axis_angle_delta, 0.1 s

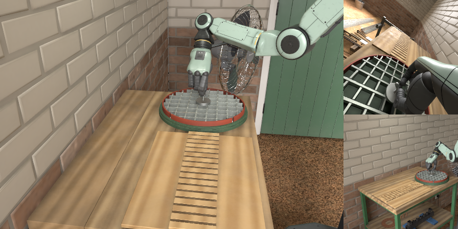R 489 -315 65, 0 0 -100, 44 90 0, 1, tips 23 42 129, 24 70 130, 8 54 76, -13 52 68. Base. Camera 776 733 514, -14 -88 -44, -99 16 -1

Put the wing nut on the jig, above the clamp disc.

position: 0.0 0.0 -0.3; gripper: 0.0; thumb: 0.1 0.4 -0.2; index: 0.1 -0.4 -0.2; middle: 0.0 0.0 0.0; ring: 0.0 0.0 0.0
base: 0.0 0.0 0.0
